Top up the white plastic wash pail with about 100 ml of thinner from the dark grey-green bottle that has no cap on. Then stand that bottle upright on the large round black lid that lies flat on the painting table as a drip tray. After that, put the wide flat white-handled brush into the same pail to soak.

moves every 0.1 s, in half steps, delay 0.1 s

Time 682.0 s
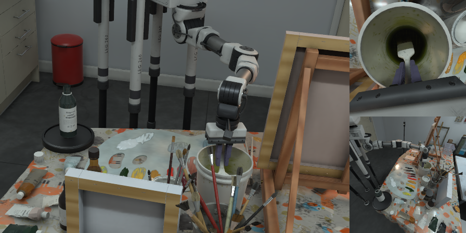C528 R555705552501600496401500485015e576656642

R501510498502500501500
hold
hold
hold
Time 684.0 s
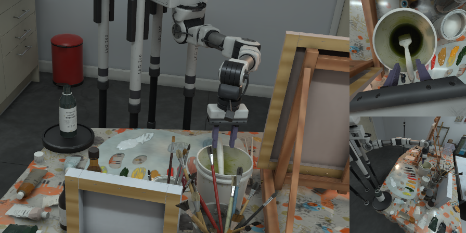C528 R554688557500600497401500485042e579647644

R489420576500500500540e548430551
R490428578502500501540e542434550
R490438570502500501533
R491458550
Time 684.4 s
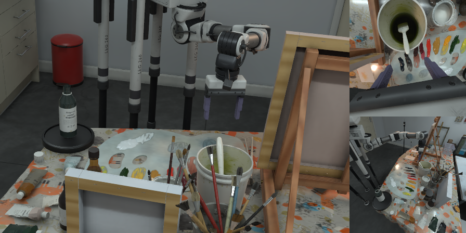C528 R552670573501600497401500485099e589633656

R496474529
R498488512
hold
R499500502
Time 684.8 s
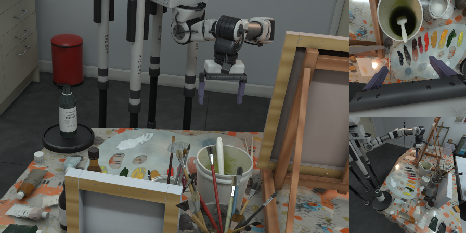C528 R551665579501600497401500485110e591631658

hold
R500500500
hold
hold
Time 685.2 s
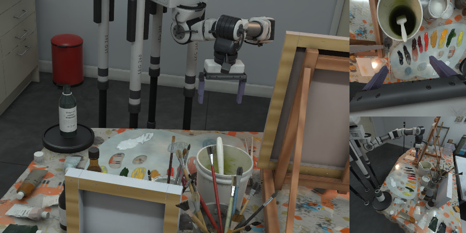C528 R551665579501600497401500485110e591631658

hold
hold
hold
hold
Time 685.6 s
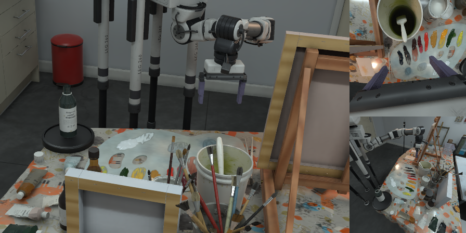C528 R551665579501600497401500485110e591631658

hold
hold
hold
hold
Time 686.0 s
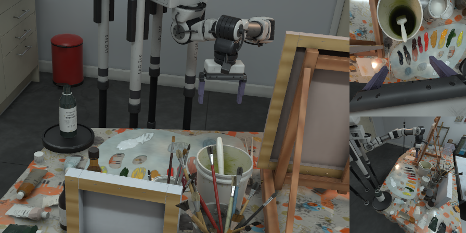C528 R551665579501600497401500485110e591631658

hold
hold
hold
hold
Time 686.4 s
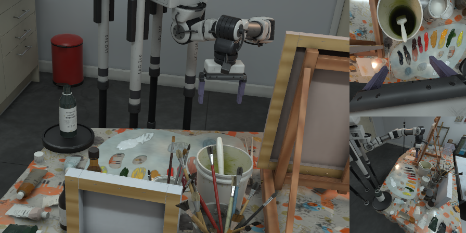C528 R551665579501600497401500485110e591631658

done
